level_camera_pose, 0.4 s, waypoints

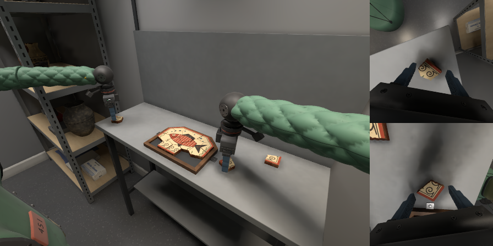R 142 436 473, 0 100 0, -35 0 -94, 83. L -384 426 819, 0 100 0, -33 1 94, 74. Base. Camera 1286, -1 51 86, 100 2 0
R536609368500600500465500406083 L404607455500600500467501594074 B500500500

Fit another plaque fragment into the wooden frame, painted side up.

R536611368
